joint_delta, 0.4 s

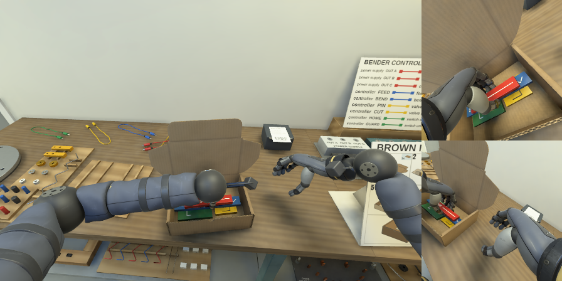R joints 21 48 -10 113 71 -69 12, 517 -229 1006, 0 39 -92, 92 36 16, 58, tips 15 11 124, 21 84 126, 4 83 125, -12 83 121, -27 82 110. L joints 66 17 -84 104 31 -94 88, 516 -7 925, 0 0 -100, -99 -10 0, 26, tips 15 -24 125, 21 -65 126, 4 -66 125, -13 -66 122, -27 -62 110. Torso joints 731. Base. Camera 137 -1 1456, 79 -1 -61, -1 -100 0

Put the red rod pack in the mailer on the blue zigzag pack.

R605420457338530474546486t501512499i500491499m500494499r500496500l500499499 L515500504507516491500520t500510500i500487500m500487500r500486500l499481500 B500500500
